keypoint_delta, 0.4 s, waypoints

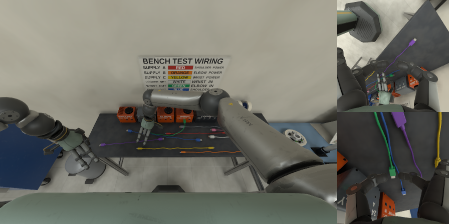R -137 673 380, -17 99 0, -33 -5 -94, 21, tips 0 -20 129, 23 100 131, 0 19 131, -23 100 131. L -391 546 216, 17 98 6, -57 5 82, 15, tips 0 17 129, 23 -103 129, 0 -16 131, -23 -102 129. Base. Head 0 51. Camera 707, 0 78 63, 100 0 0

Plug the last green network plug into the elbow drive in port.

R489524502500499507498499494t500497500i500504497m500503500r500504497 L499500500502501496497501504t500500500i500501500m500500500r500500500 B500500500 E500499
